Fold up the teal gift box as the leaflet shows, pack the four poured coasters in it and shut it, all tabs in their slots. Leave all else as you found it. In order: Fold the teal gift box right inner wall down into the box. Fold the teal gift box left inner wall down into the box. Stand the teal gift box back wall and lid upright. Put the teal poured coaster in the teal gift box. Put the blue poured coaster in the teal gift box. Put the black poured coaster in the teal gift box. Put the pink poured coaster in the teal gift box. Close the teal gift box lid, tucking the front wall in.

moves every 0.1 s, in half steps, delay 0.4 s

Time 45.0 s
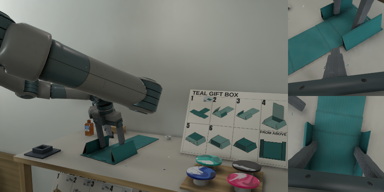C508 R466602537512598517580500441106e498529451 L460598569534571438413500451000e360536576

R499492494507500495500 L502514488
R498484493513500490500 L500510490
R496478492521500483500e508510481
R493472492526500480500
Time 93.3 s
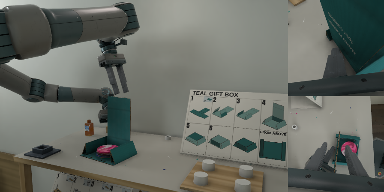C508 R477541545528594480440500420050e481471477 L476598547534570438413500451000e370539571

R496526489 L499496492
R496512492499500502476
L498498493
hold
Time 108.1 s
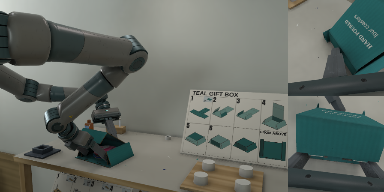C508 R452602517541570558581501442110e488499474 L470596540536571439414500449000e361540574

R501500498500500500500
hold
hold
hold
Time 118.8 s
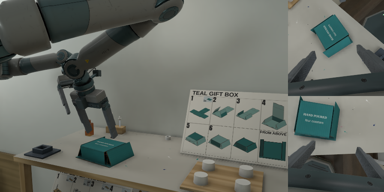C508 R462571490522592531581500441115e510463437 L433560547536585461414513450115e326514587

R485514506505500497489 L498498499
R471534518512500492468
R453562534521500483500
R441580548530500478482e448642627
R433592562534500476500 Le504498501
R434592570533500478495 L500498497
R450578570526500483500
R470562563520500488500
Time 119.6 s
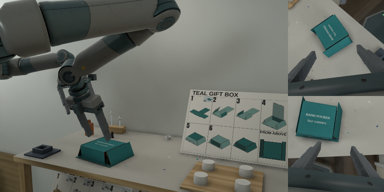C508 R458576492526590536581500441083e508471445 L433560547536585461414513450115e325514587

R494536549
R508518532505500497500
R510504516
hold
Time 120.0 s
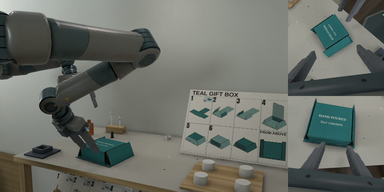C508 R448591504537578551581500441060e495497466 L433560548536585461414513450115e326514587

hold
hold
R491486475499500502504
R489470453495500503521
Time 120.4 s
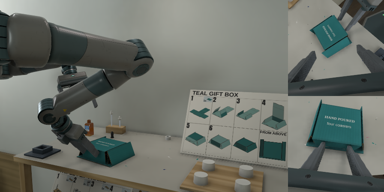C508 R447596511540574554581500441060e492502469 L433560547536585461414513450115e326514587

R500448433488500508500
R522430428482500513516
R549420429476500517500
R565418434474500520513
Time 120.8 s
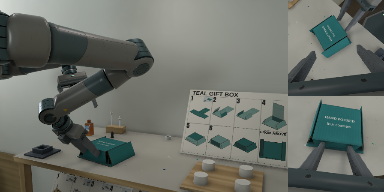C508 R447596510539574554581500441064e492501469 L433560548536585461414513450115e326514587

R568420444473500522500
R559426455474500520505e546362381
R543440468479500517500e525392407
R529458480486502512500e513426436
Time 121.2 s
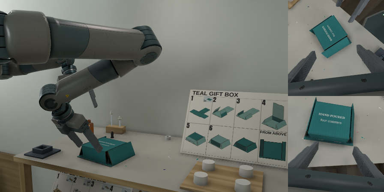C508 R450586499534581547581500441097e500489461 L433560548536585461414513450115e326514587

R517478488
hold
hold
R500498497
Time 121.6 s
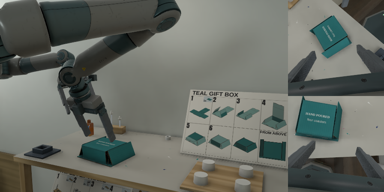C508 R461573491525591534581500441115e510467441 L433560547536585461414513450115e325513587

hold
hold
hold
hold
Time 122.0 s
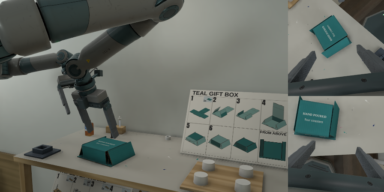C508 R463571490522593531580500440115e510462436 L433560548536585461414513450115e325514587

hold
hold
hold
hold
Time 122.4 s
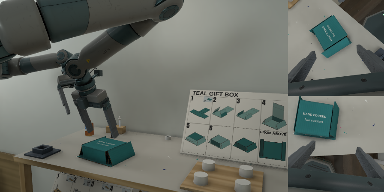C508 R463570490522593531580500440115e510462437 L433560547536585461414513450115e325514587

hold
hold
hold
hold
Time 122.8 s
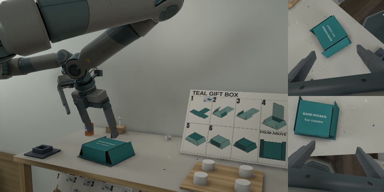C508 R463570490523592531580500440115e510462437 L433560547536585461414513450115e325514587

done
